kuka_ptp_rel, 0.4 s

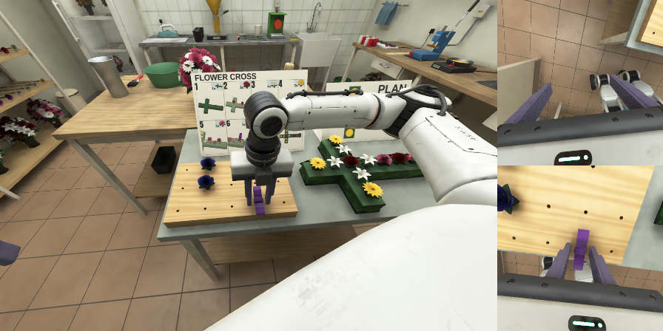R joints 83 48 -82 126 88 -95 99, 355 -169 26, 0 0 -100, -35 -94 0, 40. L joints 109 69 -81 119 -70 110 -126, 352 308 175, 0 0 -100, 0 -100 0, 128. Torso joints 353. Base. Head -26 46. Camera 142 -35 426, 62 -30 -73, -44 -90 0

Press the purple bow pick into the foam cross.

R: PTP_REL {A1 -0.07, A2 0.04, A3 -0.05, A4 0.04, A5 -0.08, A6 0.05, A7 -0.01}
R: GRIP(0.4)
